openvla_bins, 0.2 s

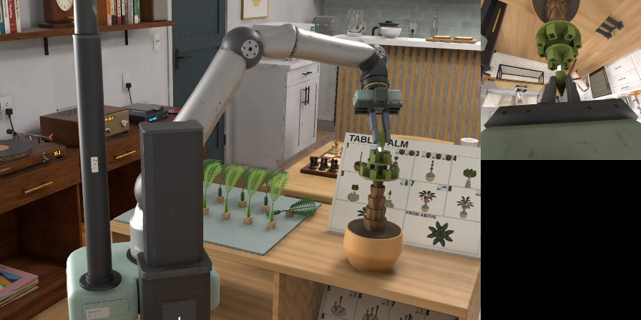R 342 -56 1451, 2 92 -40, 100 0 5, 17. Base. Camera 686, 2 -96 -28

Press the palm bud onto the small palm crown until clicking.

128 132 129 128 128 128 0 128 128 128
